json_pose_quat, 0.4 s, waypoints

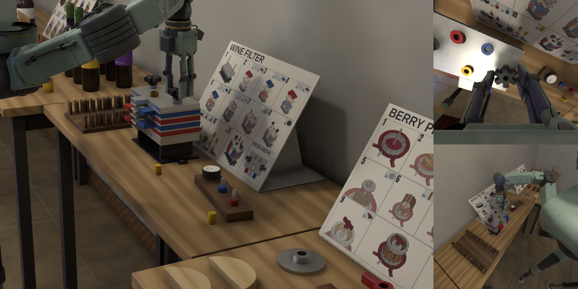R 604 128 189, 0 0 -100, 75 -66 0, 45. Base. Camera 664 -1549 655, 2 94 -34, 100 -1 3
{"arm": {"position": [0.604, 0.128, 0.189], "rotation": [0.001, 0.910, 0.414, 0.001], "gripper": 0.045}, "base": [0.000, 0.000, 0.000]}

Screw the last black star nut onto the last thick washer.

{"arm": {"position": [0.603, 0.127, 0.189], "rotation": [-0.002, 1.000, -0.030, -0.002], "gripper": 0.035}}
